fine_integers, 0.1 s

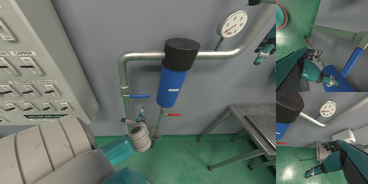R 414 13 1293, 0 0 -100, 100 0 0, 63, tips 10 -8 81, 14 69 82, 3 70 83, -8 70 80, -19 69 68. L 284 229 986, 85 53 1, 5 -11 99, 63, tips 10 8 81, 14 -69 82, 3 -69 83, -8 -70 80, -18 -67 68. Camera 84 58 1385, 51 50 -70, 70 -72 0
41366,1322,129332,22208,22221,-44,6340,982,-761,8133,1394,6941,8211,259,6984,8273,-829,7005,8029,-1858,6864,6762,28390,22905,98605,9973,15696,16949,6340,1004,814,8102,1420,-6908,8224,272,-6948,8282,-788,-7024,8027,-1814,-6721,6806

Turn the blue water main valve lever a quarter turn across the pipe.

41381,1324,129307,22216,22218,-39,6340,982,-760,8133,1394,6941,8211,259,6984,8273,-830,7005,8029,-1858,6863,6762,28000,22638,98538,9977,15715,16933,6340,1063,838,8085,1422,-6847,8191,276,-6965,8280,-784,-7041,8023,-1806,-6727,6802
